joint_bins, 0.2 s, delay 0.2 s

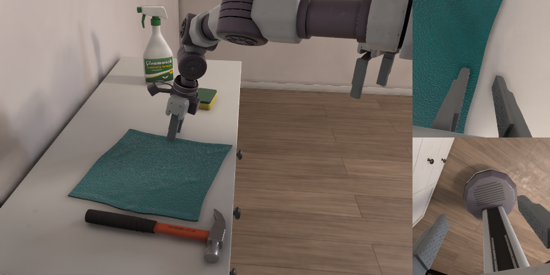R joints 115 1 -97 132 -68 14 -137, 309 14 1011, 0 0 -100, 0 -100 0, 104. L joints 88 27 -120 54 -58 3 -23, 664 343 831, 20 14 -97, 57 -82 -1, 34. Torso joints 739. Camera -102 860 1394, 65 -54 -53, -64 -77 1

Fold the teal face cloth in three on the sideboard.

128 128 128 127 128 128 127 255 127 128 128 127 129 128 127 83 128
